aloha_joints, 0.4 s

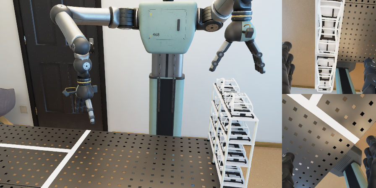R joints 101 56 -124 106 -65 -1 -82, 482 -343 139, 1 -1 -100, -77 -64 0, 126, tips 0 -76 145, 23 74 147, 0 74 147, -23 74 147. L joints 128 22 -132 73 -77 39 -138, 634 255 415, 2 2 -100, 0 -100 -2, 126, tips 0 76 145, 23 -74 147, 0 -74 146, -23 -74 147. Torso joints 783. Camera 1452 57 594, -93 -14 -33, -15 99 0
[2.241, 0.390, -2.312, 1.273, -1.337, 0.677, -2.409, 1.00, 0.000, 0.076, 0.145, 0.023, -0.074, 0.147, 0.000, -0.074, 0.146, -0.023, -0.074, 0.147, 1.761, 0.979, -2.157, 1.849, -1.130, -0.024, -1.426, 1.00, 0.000, -0.076, 0.145, 0.023, 0.074, 0.147, 0.000, 0.074, 0.147, -0.023, 0.074, 0.147, 0.783]

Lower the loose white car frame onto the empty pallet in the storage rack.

done
